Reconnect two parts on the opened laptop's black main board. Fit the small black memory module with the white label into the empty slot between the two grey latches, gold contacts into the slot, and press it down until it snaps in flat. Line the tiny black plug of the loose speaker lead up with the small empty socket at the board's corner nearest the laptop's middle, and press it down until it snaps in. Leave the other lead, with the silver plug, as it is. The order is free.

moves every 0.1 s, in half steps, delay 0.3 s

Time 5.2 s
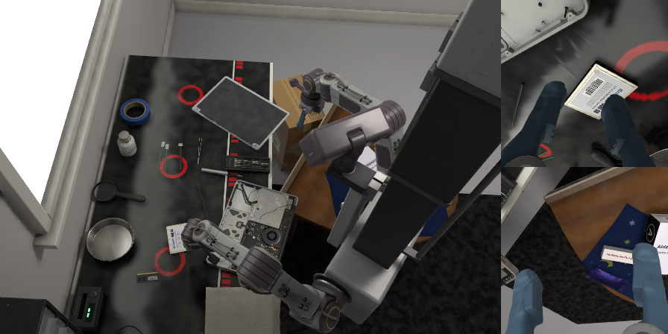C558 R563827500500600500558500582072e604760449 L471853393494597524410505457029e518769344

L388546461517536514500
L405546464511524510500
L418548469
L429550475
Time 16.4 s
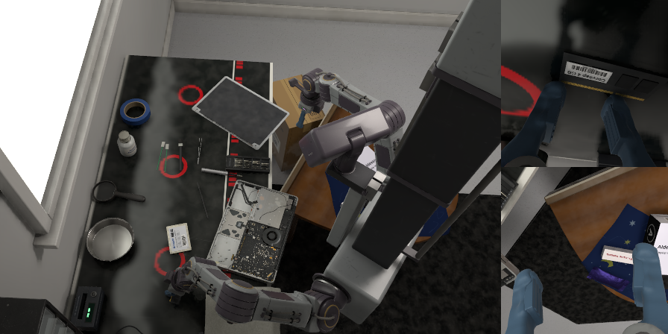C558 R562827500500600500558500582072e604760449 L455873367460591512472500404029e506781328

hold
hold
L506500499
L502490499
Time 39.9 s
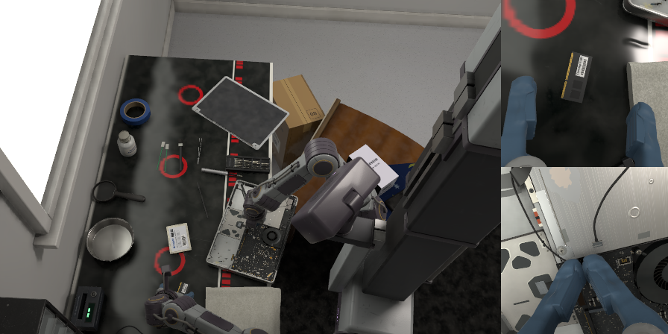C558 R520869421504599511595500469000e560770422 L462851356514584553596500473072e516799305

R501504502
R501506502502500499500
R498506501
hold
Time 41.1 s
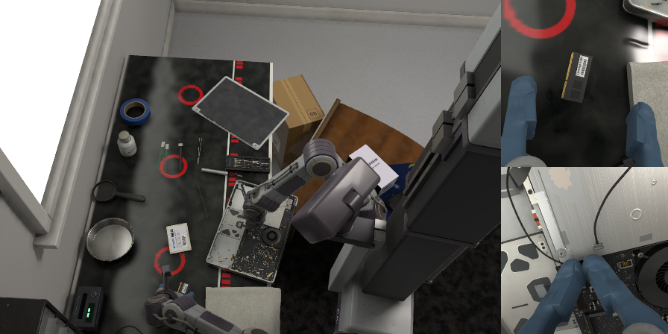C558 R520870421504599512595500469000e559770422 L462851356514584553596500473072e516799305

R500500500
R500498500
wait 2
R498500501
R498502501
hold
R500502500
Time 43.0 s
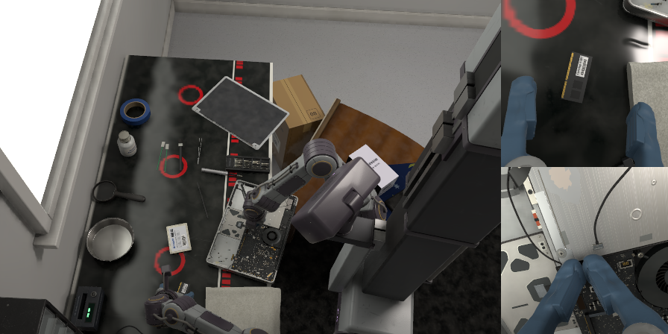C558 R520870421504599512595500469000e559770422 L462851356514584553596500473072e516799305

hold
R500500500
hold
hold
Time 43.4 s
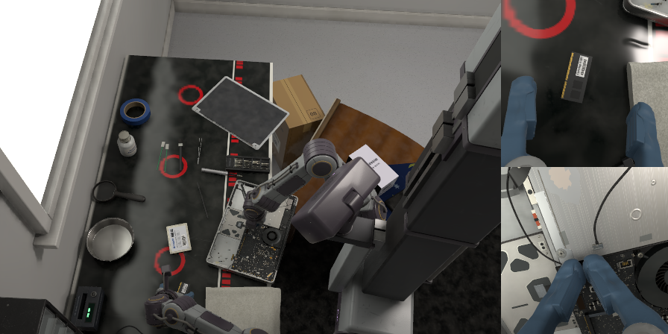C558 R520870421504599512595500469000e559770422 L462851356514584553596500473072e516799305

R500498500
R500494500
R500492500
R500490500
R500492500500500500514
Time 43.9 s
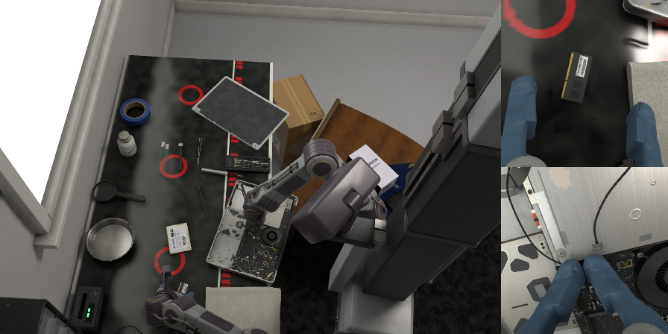C558 R520870421504599512595500469001e559770422 L462851356514584553596500473072e516799305

R500494500500500500503
R500496500
hold
hold
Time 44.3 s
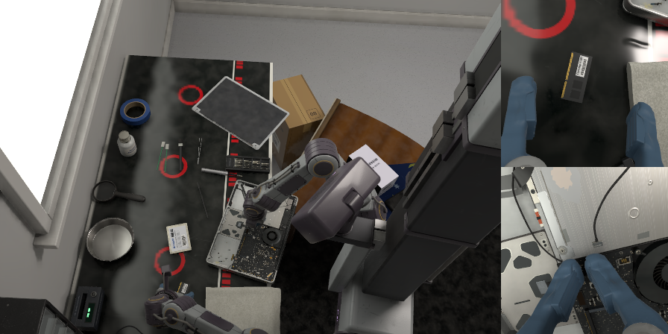C558 R520868421504599512595500469009e560769422 L462851356514584553596500473072e516799305

hold
hold
hold
hold
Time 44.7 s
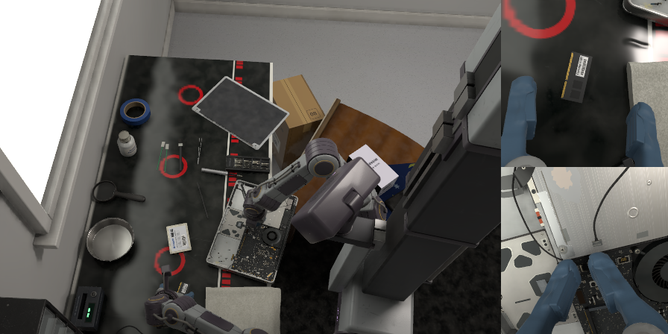C558 R520868421504599512595500469008e560769422 L462851356514584553596500473072e516799305

hold
hold
hold
hold
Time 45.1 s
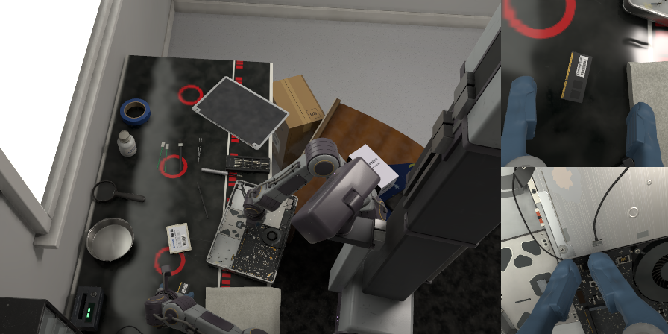C558 R520868421504599512595500469008e560769422 L462851356514584553596500473072e516799305

hold
R500500500502498499492
R503500501512492497500
R506502499523486494500
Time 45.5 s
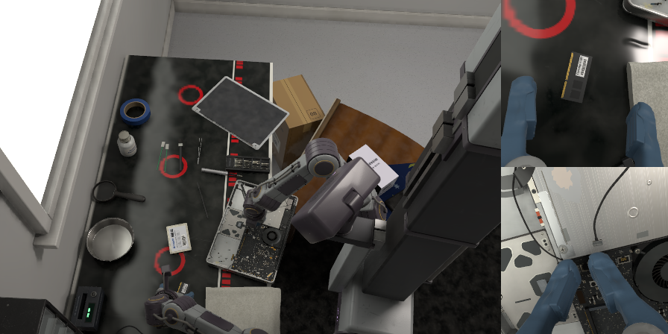C558 R520868421504599512595500469008e560769422 L462851356514584553596500473072e516799305

R509502500533480491500
R509502500536480492500
R506502499528484494500
hold
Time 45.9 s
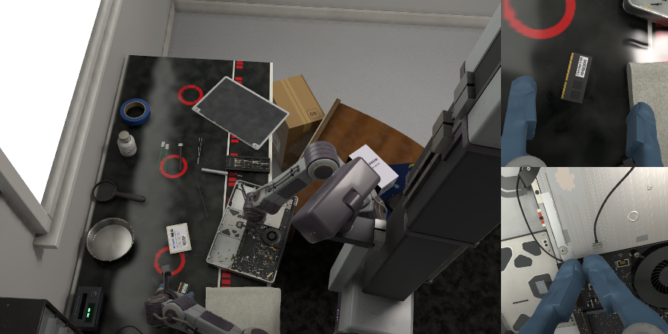C558 R520868421505598521597500475000e559769416 L462851356514584553596500473072e516799305

hold
hold
hold
hold
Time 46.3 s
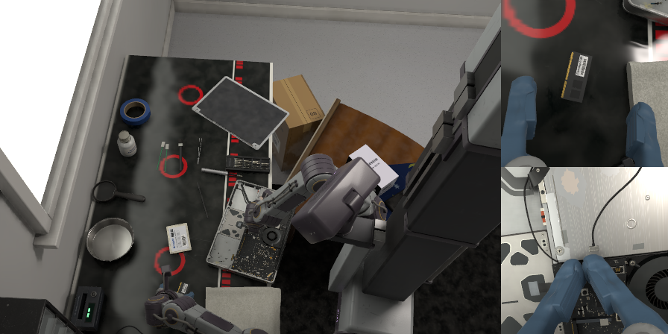C558 R521869421506594533598500481000e557769410 L462851356514584553596500473072e516799305

hold
R502502499
R503504501502500499500
R502506499
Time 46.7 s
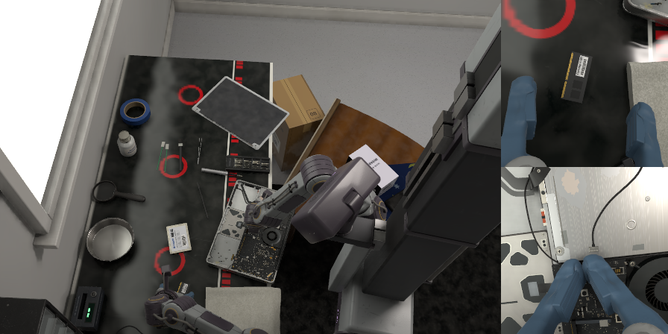C558 R521869421506594533598500482000e557770409 L462851356514584553596500473072e516799305

R502506499502502499500
R500504500500504500500
R500502500500508500500
R500502500500512500500
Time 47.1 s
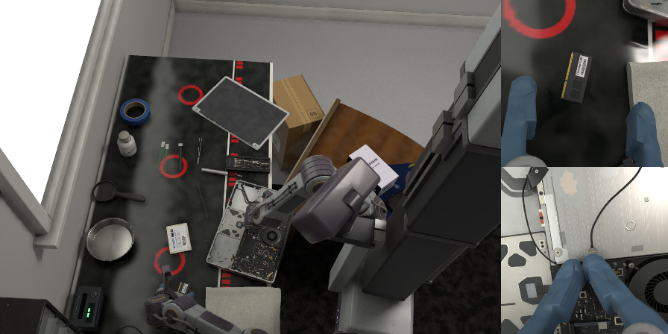C558 R522869421506594534598500482000e557770409 L462851356514584553596500473072e516799305

R497502499500516500500
R497502499500516500500
R497504499500516500500
R500504500500512500500
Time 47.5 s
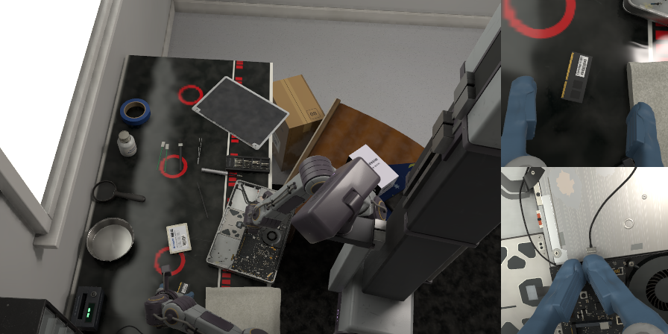C558 R522869421508594534597500477000e556770409 L462851356514584553596500473072e516799305

R500502500500510500500
hold
hold
hold
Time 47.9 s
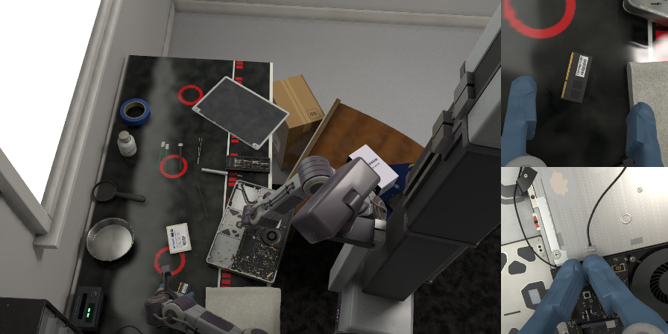C558 R521870421511594533595500469000e555771409 L462851356514584553596500473072e516799305

hold
hold
hold
hold
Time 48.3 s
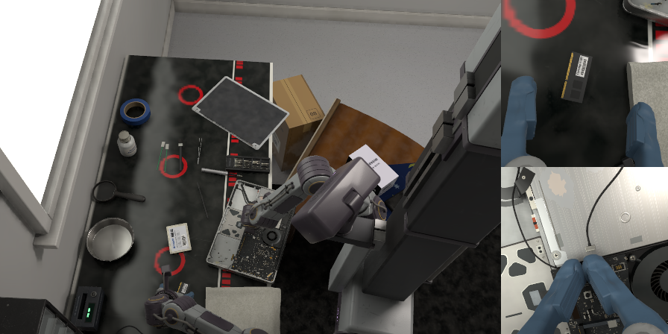C558 R521870421511594533595500468000e555771409 L462851356514584553596500473072e516799305

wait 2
R500502500500498500500
hold
R501504502
R501506502
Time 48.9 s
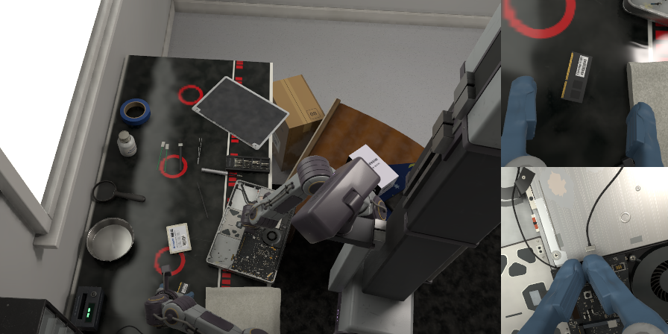C558 R521870421511594533595500468000e555771409 L462851356514584553596500473072e516799305

hold
hold
hold
hold
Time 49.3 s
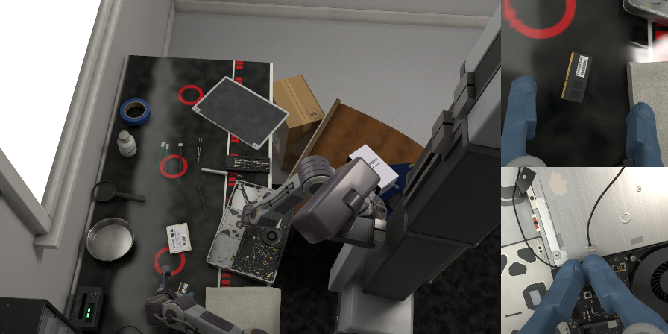C558 R521870421511594533595500469000e555771409 L462851356514584553596500473072e516799305

R501508502
hold
R501510502
hold
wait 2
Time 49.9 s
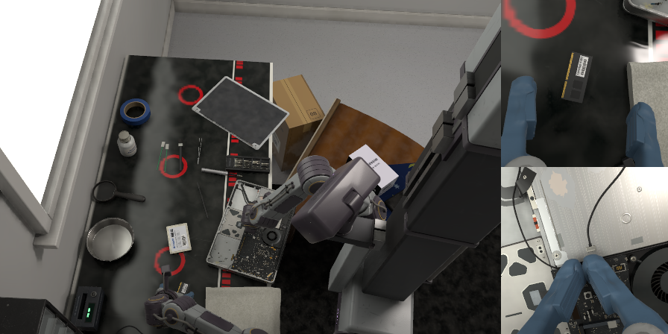C558 R521870421511594533595500469000e555771409 L462851356514584553596500473072e516799305

R500506500
R500500500
R500496500
R501490502
R501488502
R501488502
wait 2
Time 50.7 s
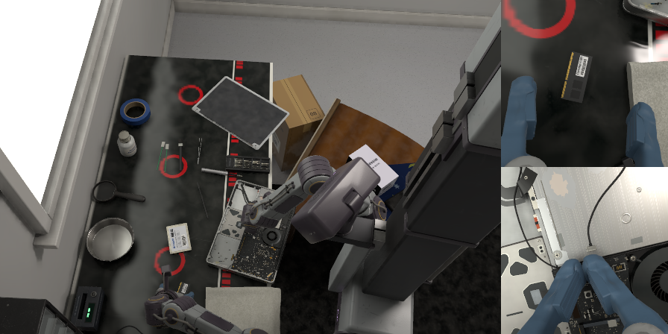C558 R521869421511594533595500469000e556771409 L462851356514584553596500473072e516799305

hold
hold
hold
R502504499
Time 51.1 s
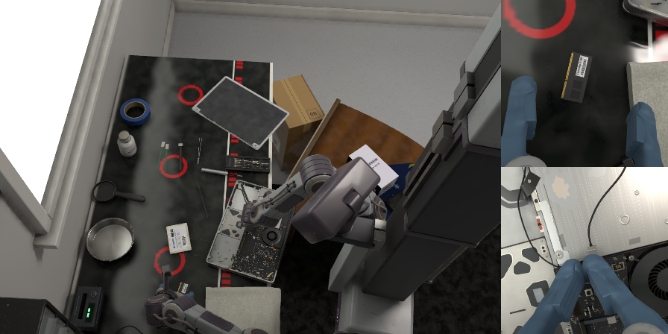C558 R521868422511594533595500469000e556770409 L462851356514584553596500473072e516799305

R502506499
R502510499
R502510499
hold
R500504500
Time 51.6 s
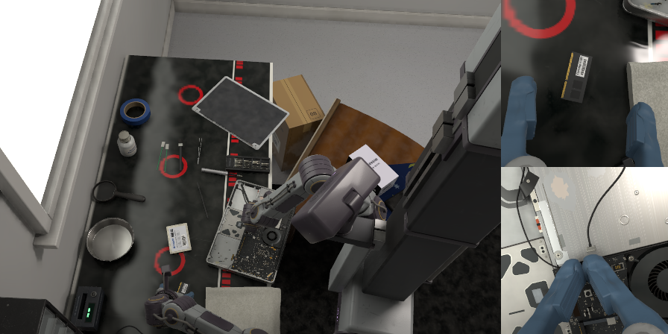C558 R522868421511594533595500469000e556771409 L462851356514584553596500473072e516799305

R500502500498500501500
hold
R500500500
hold
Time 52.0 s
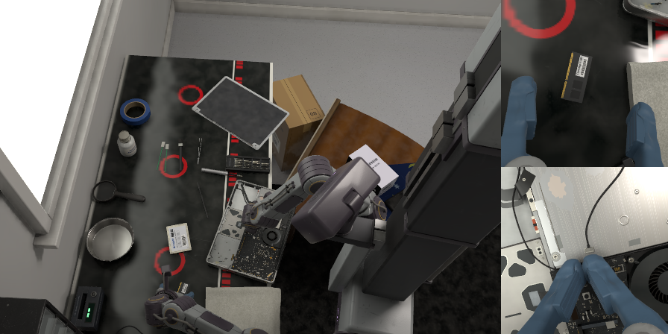C558 R522869421511594533595500469000e555771410 L462851356514584553596500473072e516799305

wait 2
R498502501
R498504501
R500506500
R500506500
R500508500
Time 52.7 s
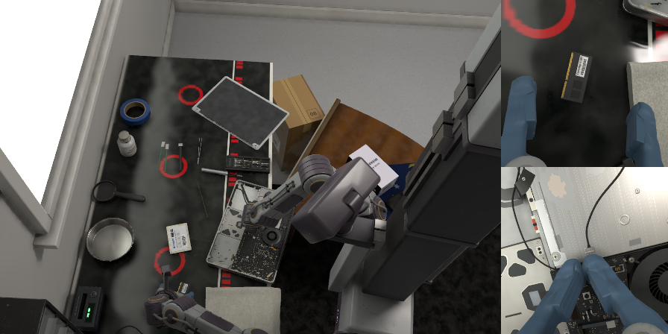C558 R522870421511594532595500469000e555771410 L462851356514584553596500473072e516799305

hold
hold
hold
R500504500
R500502500
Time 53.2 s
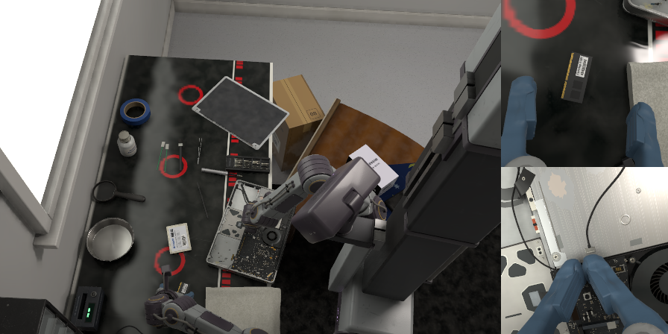C558 R522870421510594532595500469000e555771410 L462851356514584553596500473072e516799305

hold
R499500498
hold
R498502496
hold
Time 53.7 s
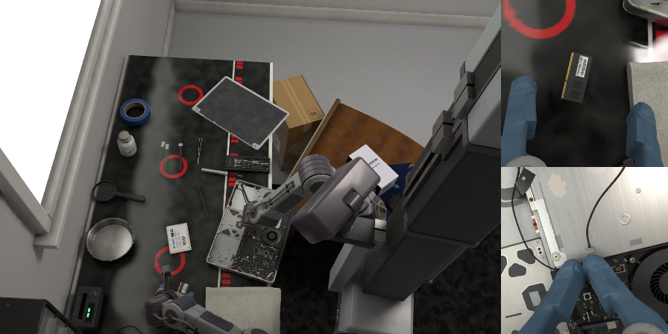C558 R521870421511594532595500469000e555771410 L462851356514584553596500473072e516799305

R499506498
R501508497
hold
R501510497
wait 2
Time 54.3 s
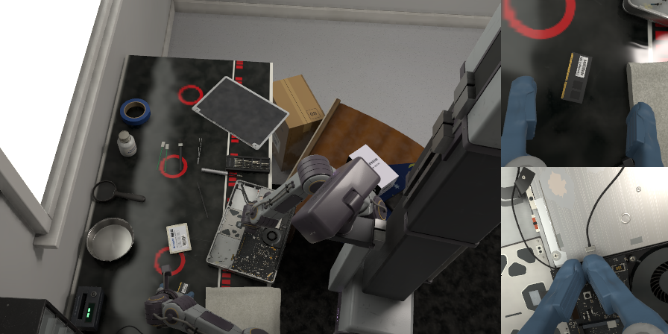C558 R521870421510594532595500469000e555771410 L462851356514584553596500473072e516799305

hold
hold
hold
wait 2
R502512499
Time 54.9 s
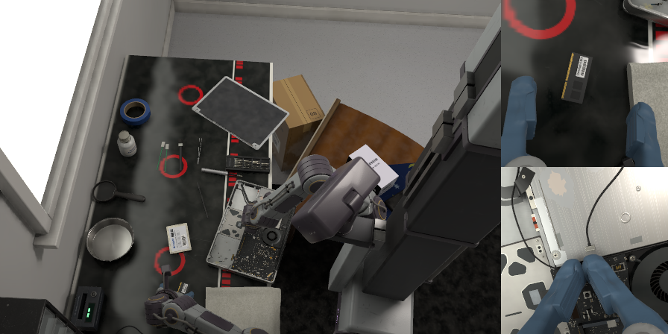C558 R521870421510594532595501469000e555771410 L462851356514584553596500473072e516799305

R502514499
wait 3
R503508501
R501504502
R501500502
R501498502
hold
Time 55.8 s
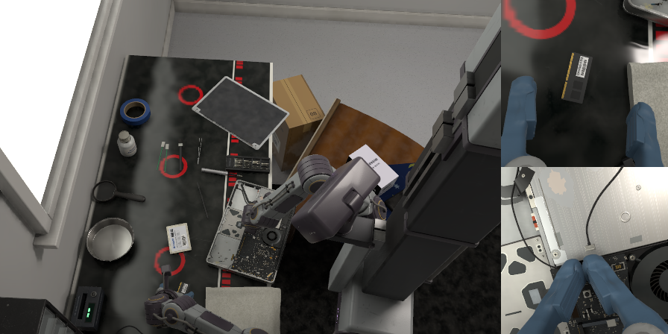C558 R521870421510594532595501469000e555771410 L462851356514584553596500473072e516799305

R501498502
hold
hold
hold
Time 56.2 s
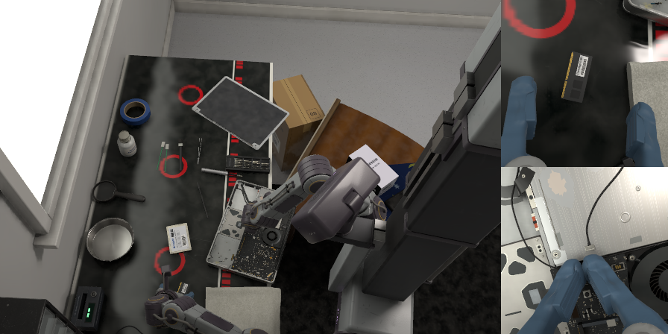C558 R521869421511594532595500469000e555771410 L462851356514584553596500473072e516799305

hold
R500502500
R500504500
hold
R500506500
R500506500
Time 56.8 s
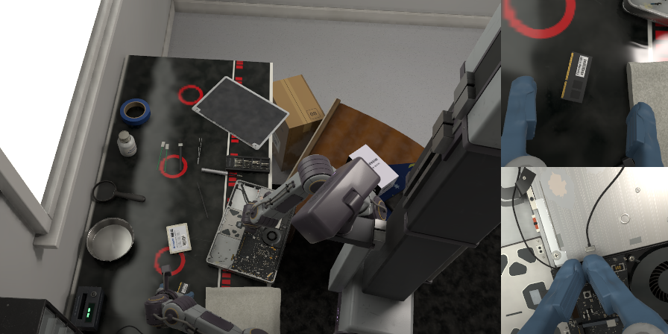C558 R521869421511594532595500469000e555771410 L462851356514584553596500473072e516799305

R500508500
R500510500
R500512500
hold
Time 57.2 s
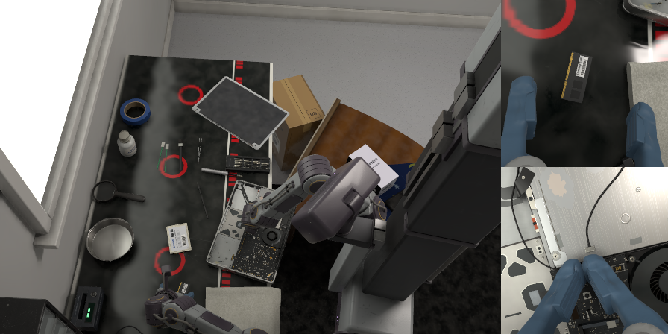C558 R521870421511594532595500469000e555771410 L462851356514584553596500473072e516799305

hold
hold
R500506500
R501500502
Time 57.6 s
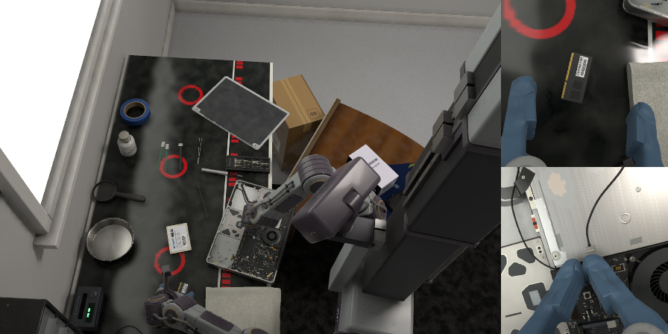C558 R521870421510594532595500469000e555771410 L462851356514584553596500473072e516799305

R501494502
R501490502
R501488502
R498490501
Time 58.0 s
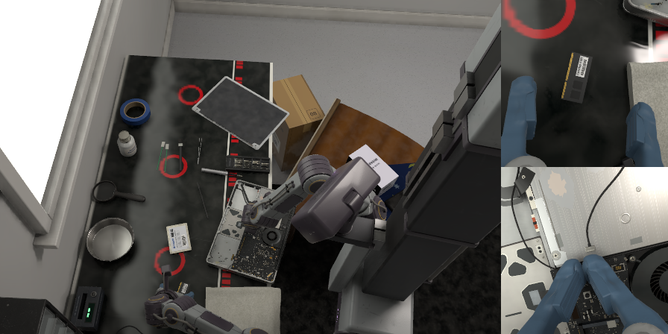C558 R521870421510594532595500469000e555771410 L462851356514584553596500473072e516799305

R500494500
hold
R500498500
hold
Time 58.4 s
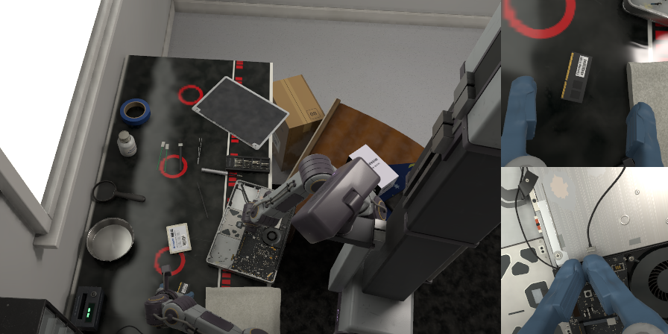C558 R521868422511594532595500469000e556770410 L462851356514584553596500473072e516799305

hold
R500504500
R500506500502500499500
R500508500
R500508500
